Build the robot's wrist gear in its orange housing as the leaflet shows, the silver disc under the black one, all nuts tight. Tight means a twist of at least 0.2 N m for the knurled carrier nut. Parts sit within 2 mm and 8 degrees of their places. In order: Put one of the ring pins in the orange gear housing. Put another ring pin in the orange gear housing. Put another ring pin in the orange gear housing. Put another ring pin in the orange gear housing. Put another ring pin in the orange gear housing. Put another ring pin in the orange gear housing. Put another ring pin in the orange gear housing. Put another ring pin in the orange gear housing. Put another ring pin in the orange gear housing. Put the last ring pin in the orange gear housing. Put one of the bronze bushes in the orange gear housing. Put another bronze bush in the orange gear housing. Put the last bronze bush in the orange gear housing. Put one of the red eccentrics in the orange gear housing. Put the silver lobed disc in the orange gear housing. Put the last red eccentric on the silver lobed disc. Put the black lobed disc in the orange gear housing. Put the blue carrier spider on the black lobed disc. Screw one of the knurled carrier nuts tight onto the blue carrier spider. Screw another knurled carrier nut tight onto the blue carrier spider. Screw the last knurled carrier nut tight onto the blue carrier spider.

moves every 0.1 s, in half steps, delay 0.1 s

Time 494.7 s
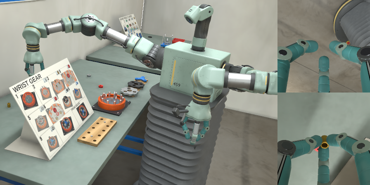C524 R380641589500600500592500460008t500489646i512506646m490505646e444571618 L563636471500600500424500565021t500518646i516491647m484491647e632570457

B497499500
Ri484493491m515493491 B487497499
B473493498
B459489496
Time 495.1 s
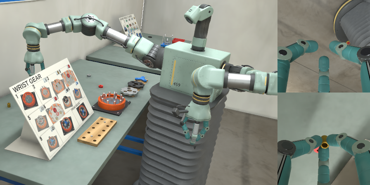C524 R381642591500600501592500460008t500489646i512507646m490506646e445570620 L564637473500600501424500565021t500518646i516491647m484491647e633570459

B448486495
B440485494
B437484494
B439484494
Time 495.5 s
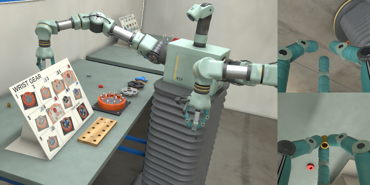C524 R388641618500600500591500458008t500489646i512507646m490506646e452570642 L569635497500600500425500566021t500518646i516491647m484491647e637570477

B444485495
B452488495
B464491496
B478495498
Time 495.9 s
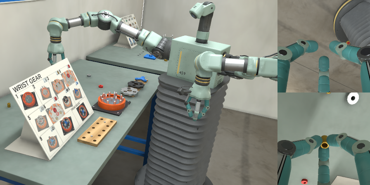C524 R395641642500600500590500457008t500489646i512507646m490506646e459570665 L574636518500600500426500567021t500518646i516491647m484491647e642570499

hold
hold
hold
hold
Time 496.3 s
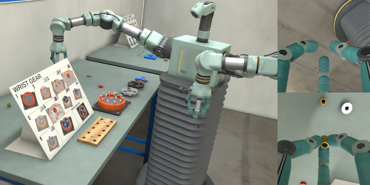C524 R396641644500600500590500457008t500489646i512507646m490506646e461570671 L575636520500600500426500567021t500518646i516491647m484491647e644571504

hold
hold
hold
hold
